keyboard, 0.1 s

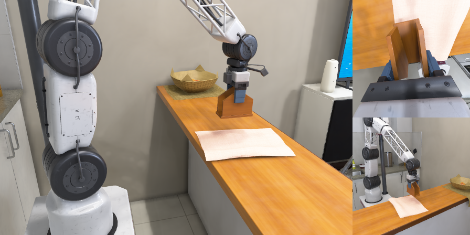R 223 339 1062, 0 100 1, 22 1 -98, 58. Camera 504, 0 37 93, 100 0 0

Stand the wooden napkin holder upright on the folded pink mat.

> d7 f4 s20 e1 x6
